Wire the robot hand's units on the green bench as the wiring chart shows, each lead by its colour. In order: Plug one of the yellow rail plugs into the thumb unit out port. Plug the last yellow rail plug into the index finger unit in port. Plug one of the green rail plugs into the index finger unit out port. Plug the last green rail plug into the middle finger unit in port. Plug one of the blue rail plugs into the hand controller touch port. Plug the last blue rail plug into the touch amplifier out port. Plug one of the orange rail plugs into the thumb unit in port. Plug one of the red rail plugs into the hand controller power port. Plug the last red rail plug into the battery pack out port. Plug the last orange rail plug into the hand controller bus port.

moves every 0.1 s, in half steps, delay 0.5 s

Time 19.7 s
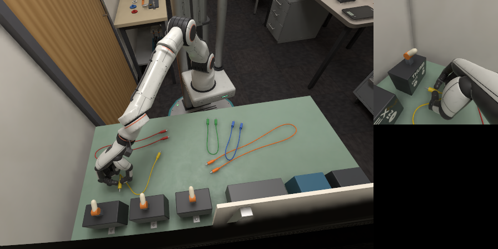C556 R416677298506590457401501489000t525551654i526578657m509564589r486561579l469559572e485598427

Rt500503499i500497499m500500501l501500501
R502498499m500500502r500500501l501500502
R502500496r500499502l501499502
R502502493m500499502r500499502
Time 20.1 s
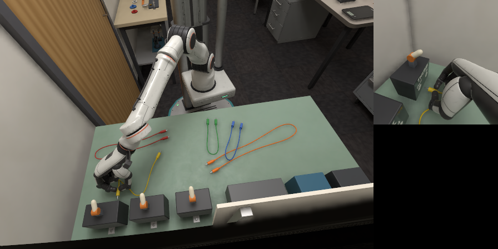C556 R416678294504590457400500491000t525551654i526578657m509564589r486561579l469559572e485601424

R504502492
R504502492
R504502492
R502500493
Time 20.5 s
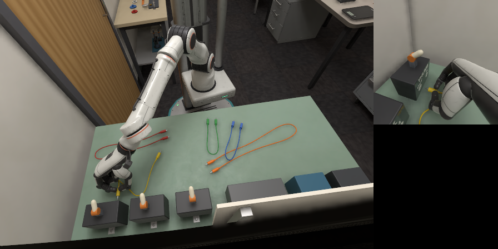C556 R416678293504590456400500491000t524551655i526578657m509564591r486561581l469559573e485601423

R502498496
R502498496
R503498495
R503498495
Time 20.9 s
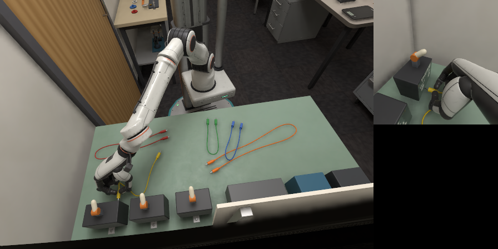C556 R416680291504590457400500491000t524551655i526578657m509563592r486560582l469558574e485603422

R502496496
R502496496
Rt501504498i501497498l501500501
Ri501496498m500501500r500500499l501501500
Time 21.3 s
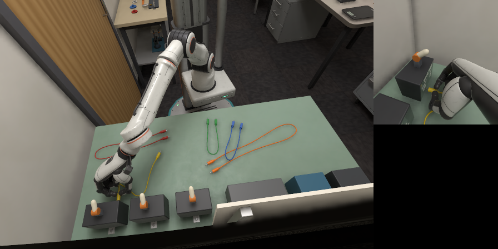C556 R416680290504590456400500491000t524551655i526578657m509563592r486560582l469558574e484604420

Rt501505497i501495497m500501499r500501498l500501499
Rt502506497i501494497m500501498
Rt502511495i502489494m500500499r499500500
Rt503517492i503484491
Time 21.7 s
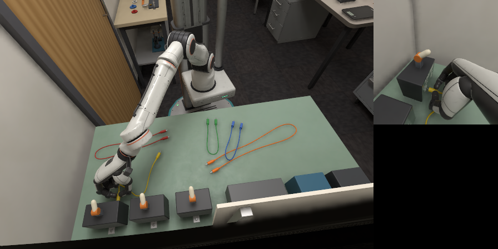C556 R416680289504590457400500491000t524551654i526578657m509563592r486560582l469558574e484605420

Ri503484490r499500500
Rt503518491i504482490m500500499r500501499
R502494499l501500499
Rr500501499
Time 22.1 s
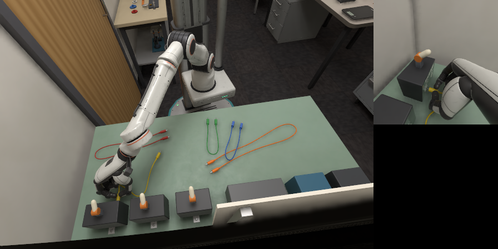C556 R416680289504590456400500491000t524551654i526578657m509564590r486560581l469559573e484605420

R503496497t503517492i503483490
R503496497t504518491i504482489r500500499
R503496495
R508496494500500500500
R506498495
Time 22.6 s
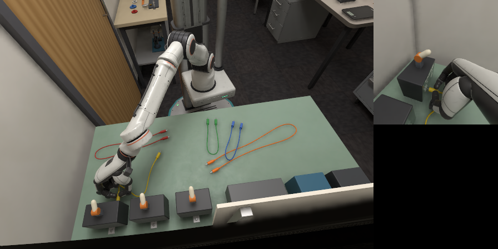C556 R416680289504590457400500491000t524552654i526578658m509564589r486561580l469559573e484605420

R505498493
R505498493
R503498495
R505496493
